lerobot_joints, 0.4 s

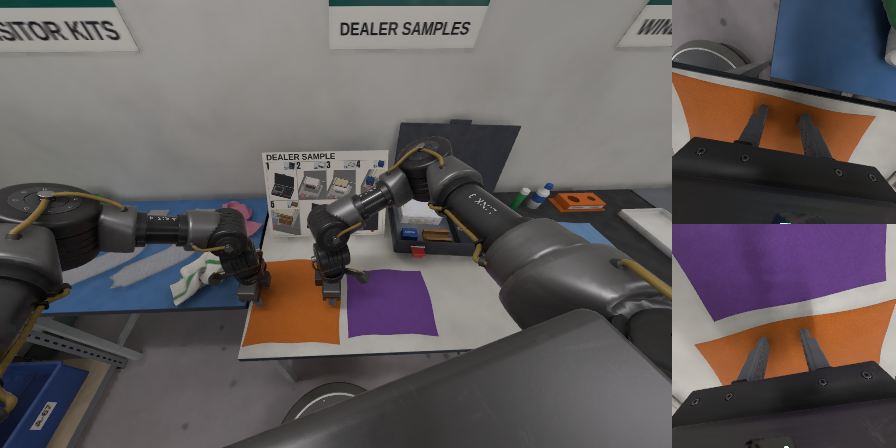R joints 83 12 -115 107 -66 -14 110, 416 -101 14, 0 0 -100, -96 29 0, 44. L joints 87 10 -121 96 -59 -6 68, 475 104 13, 0 0 -100, 96 -29 0, 44. Torso joints 770. Base. Head -17 48. Camera 125 -23 664, 64 -20 -74, -29 -96 0
{"right_j1.pos": 82.8, "right_j2.pos": 12.2, "right_j3.pos": -115.2, "right_j4.pos": 106.9, "right_j5.pos": -65.9, "right_j6.pos": -14.2, "right_j7.pos": 110.2, "right_grip.pos": 40, "left_j1.pos": 87.2, "left_j2.pos": 10.2, "left_j3.pos": -121.0, "left_j4.pos": 95.8, "left_j5.pos": -59.0, "left_j6.pos": -5.9, "left_j7.pos": 68.2, "left_grip.pos": 40, "t1.pos": 770.2, "forward.pos": 0.0, "left.pos": 0.0, "turn_left.pos": 0.0, "pan.pos": -17.1, "tilt.pos": 48.2}

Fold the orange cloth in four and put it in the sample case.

{"right_j1.pos": 82.7, "right_j2.pos": 12.2, "right_j3.pos": -115.3, "right_j4.pos": 106.8, "right_j5.pos": -65.9, "right_j6.pos": -14.3, "right_j7.pos": 110.1, "right_grip.pos": 26, "left_j1.pos": 87.0, "left_j2.pos": 10.0, "left_j3.pos": -121.1, "left_j4.pos": 95.6, "left_j5.pos": -58.9, "left_j6.pos": -6.0, "left_j7.pos": 68.0, "left_grip.pos": 23, "t1.pos": 769.7, "forward.pos": 0.0, "left.pos": 0.0, "turn_left.pos": 0.0, "pan.pos": -17.0, "tilt.pos": 48.2}
